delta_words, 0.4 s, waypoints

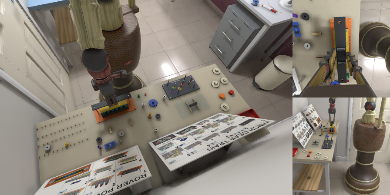R -155 653 342, 0 100 0, -38 0 92, 27. Base. Camera 774, 2 88 48, 100 -2 0

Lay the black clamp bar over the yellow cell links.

R left 1 down 4 away 1 tipaway 0 close 27 B500500500
